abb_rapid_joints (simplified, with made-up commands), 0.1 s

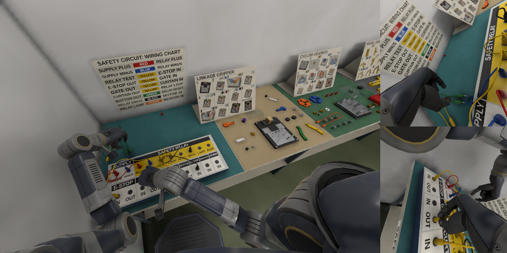R joints -24 2 -29 104 0 -63 -19, 320 113 76, 23 -2 -97, 36 93 6, 0, tips 14 40 123, 23 53 125, 6 55 125, -10 42 56, -22 42 51. L joints -2 17 22 99 22 -82 -54, 514 242 130, 17 8 -98, -83 55 -10, 12, tips 15 -28 124, 15 -66 126, 7 -43 74, -10 -40 66, -21 -39 60. Torso joints 703. Base. Head -11 52. Camera 105 -14 708, 61 -12 -78, -19 -98 0
T_ROB_R: MoveAbsJ [-24.4,1.8,-29.2,104.1,0.5,-63.3,-18.8], v10, fine, tool0;
T_ROB_R: g_MoveTo 0.0;
T_ROB_R: Set_thumb [13.9,39.6,123.1];
T_ROB_R: Set_index [23.3,52.9,125.3];
T_ROB_R: Set_middle [6.3,55.1,125.0];
T_ROB_R: Set_ring [-10.4,42.1,56.2];
T_ROB_R: Set_little [-21.9,41.5,50.7];
T_ROB_L: MoveAbsJ [-2.4,16.9,22.4,99.3,22.4,-82.2,-53.7], v10, fine, tool0;
T_ROB_L: g_MoveTo 12.0;
T_ROB_L: Set_thumb [14.6,-27.5,124.3];
T_ROB_L: Set_index [15.0,-65.8,125.7];
T_ROB_L: Set_middle [6.6,-43.2,73.8];
T_ROB_L: Set_ring [-10.0,-40.3,66.2];
T_ROB_L: Set_little [-21.5,-38.8,59.8];
Set_torso [703.0];
Set_base [0.0,0.0,0.0];
Set_head [-11.0,51.5];

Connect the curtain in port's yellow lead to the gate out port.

T_ROB_R: MoveAbsJ [-24.2,1.3,-29.0,102.5,0.8,-62.8,-19.2], v100, fine, tool0;
T_ROB_R: g_MoveTo 0.6;
T_ROB_R: Set_thumb [16.0,49.5,119.8];
T_ROB_R: Set_index [21.7,47.1,123.2];
T_ROB_R: Set_middle [5.8,48.8,122.6];
T_ROB_R: Set_ring [-10.1,41.9,56.3];
T_ROB_R: Set_little [-21.5,41.6,50.5];
T_ROB_L: MoveAbsJ [-0.3,19.9,21.2,94.9,24.4,-85.0,-63.1], v200, fine, tool0;
T_ROB_L: g_MoveTo 12.2;
T_ROB_L: Set_thumb [14.7,-27.6,124.4];
T_ROB_L: Set_index [15.0,-65.2,125.7];
T_ROB_L: Set_middle [6.5,-43.3,73.7];
T_ROB_L: Set_ring [-10.1,-40.4,66.3];
T_ROB_L: Set_little [-21.3,-38.8,59.8];
Set_torso [702.1];
Set_head [-10.9,51.5];
